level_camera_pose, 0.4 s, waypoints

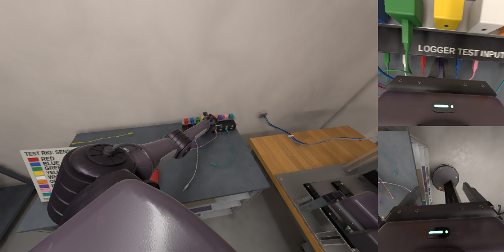R 299 347 15, 0 100 0, 24 0 -97, 110. L 122 726 653, -6 93 36, 99 1 16, 10. Base. Head 42 45. Camera 1584, 0 71 71, 100 0 0
R575587254500600500524500403110 L530681413494593536599501516010 B500500500 E500500

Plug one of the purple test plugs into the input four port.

L530681413494592538599500516000
